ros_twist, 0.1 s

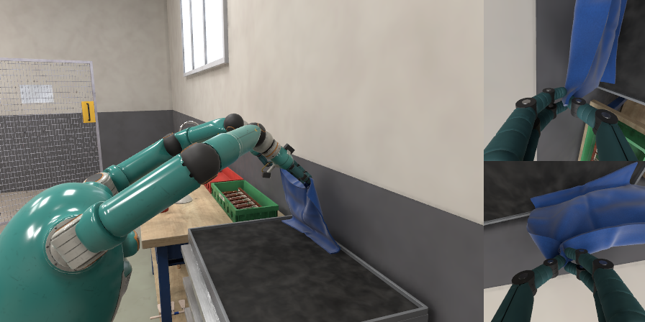R 717 -79 1191, 75 1 -66, 9 99 12, 0, tips 0 -7 146, 12 8 148, -12 7 146. L 720 140 1210, 77 1 -64, -64 -4 -77, 0, tips 0 7 145, 12 -4 147, -12 -1 147. Camera 203 -1064 1469, 28 94 -19, 96 -29 -2

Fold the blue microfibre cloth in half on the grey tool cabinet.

right_twist: {linear: {x: -0.149, y: -0.007, z: -0.154}, angular: {x: 0.06, y: 0.47, z: -0.03}}
right_gripper: {position: 0.000}
right_thumb: {thumb_x: 0.000, thumb_y: 0.000, thumb_z: 0.000}
right_index: {index_x: 0.000, index_y: 0.000, index_z: 0.000}
right_middle: {middle_x: 0.000, middle_y: 0.000, middle_z: 0.000}
left_twist: {linear: {x: -0.145, y: 0.001, z: -0.164}, angular: {x: 0.15, y: 0.49, z: -0.15}}
left_gripper: {position: 0.000}
left_thumb: {thumb_x: 0.000, thumb_y: 0.000, thumb_z: 0.000}
left_index: {index_x: 0.000, index_y: 0.000, index_z: 0.000}
left_middle: {middle_x: 0.000, middle_y: 0.000, middle_z: 0.000}
